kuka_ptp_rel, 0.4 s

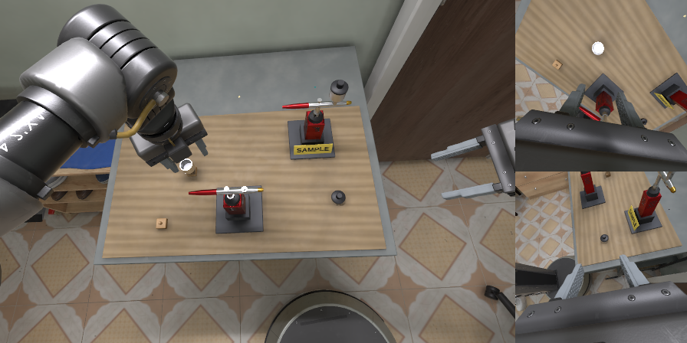R joints 69 52 -58 113 -70 11 -112, 500 -194 194, 10 66 -74, 99 -14 0, 66. L joints 111 23 -122 72 -73 25 -20, 628 278 202, 0 0 -100, 37 -93 0, 56. Torso joints 730. Camera 386 139 683, 36 1 -93, -17 -98 -8

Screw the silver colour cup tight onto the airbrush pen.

R: PTP_REL {A1 0.04, A2 -0.04, A3 0.00, A4 0.00, A5 -0.04, A6 -0.01, A7 0.05}
L: PTP_REL {A1 -6.25, A2 -2.78, A3 -0.17, A4 -15.74, A5 -1.54, A6 0.86, A7 33.91}
